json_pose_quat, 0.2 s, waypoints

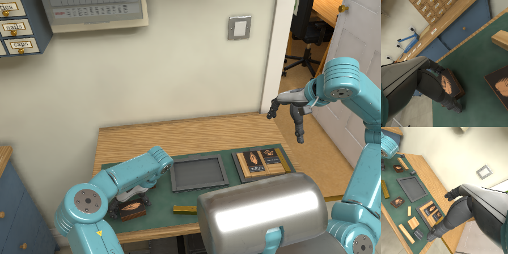R 386 -270 1213, 0 0 -100, 100 0 0, 96, tips 15 -12 123, 21 106 124, 4 106 125. L 557 153 910, 0 0 -100, -12 -99 0, 96, tips 15 10 124, 21 -102 125, 4 -104 125. Camera -67 227 1729, 70 -33 -63, -45 -89 -3
{"right": {"position": [0.386, -0.270, 1.213], "rotation": [0.000, -0.707, -0.707, 0.000], "gripper": 0.096, "thumb": [0.015, -0.012, 0.123], "index": [0.021, 0.106, 0.124], "middle": [0.004, 0.106, 0.125]}, "left": {"position": [0.557, 0.153, 0.910], "rotation": [0.000, -0.998, 0.060, -0.001], "gripper": 0.096, "thumb": [0.015, 0.010, 0.124], "index": [0.021, -0.102, 0.125], "middle": [0.004, -0.104, 0.125]}}

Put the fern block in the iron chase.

{"left": {"rotation": [0.000, -0.998, 0.064, -0.001], "gripper": 0.069, "thumb": [0.016, -0.007, 0.125], "index": [0.021, -0.091, 0.126], "middle": [0.004, -0.087, 0.125]}}
